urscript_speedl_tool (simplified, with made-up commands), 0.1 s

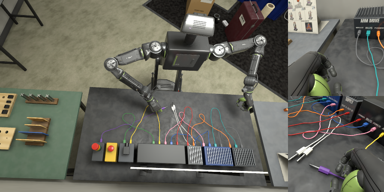R 189 1226 436, 35 92 16, 45 -1 -89, 5, tips 17 32 107, 18 62 107, 7 44 74, -10 40 66, -21 39 60. L 791 1142 414, -30 92 -24, -62 0 79, 5, tips 18 -32 107, 18 -61 108, 7 -44 74, -10 -40 66, -22 -39 60. Base. Camera 1258, 5 92 40, 100 -6 0

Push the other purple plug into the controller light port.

right: speedl(in_tool([0.000, 0.000, 0.000, 0.00, 0.00, 0.00]), a=5)
right: rq_move(242)
right: set_thumb([0.000, 0.000, 0.000])
right: set_index([0.000, 0.000, 0.000])
right: set_middle([0.000, 0.000, 0.000])
right: set_ring([0.000, 0.000, 0.000])
right: set_little([0.000, 0.000, 0.000])
left: speedl(in_tool([0.000, 0.000, 0.000, 0.00, 0.00, 0.00]), a=5)
left: rq_move(241)
left: set_thumb([0.000, 0.000, 0.000])
left: set_index([0.000, 0.000, 0.000])
left: set_middle([0.000, 0.000, 0.000])
left: set_ring([0.000, 0.000, 0.000])
left: set_little([0.000, 0.000, 0.000])
set_base([0.000, 0.000, 0.00])
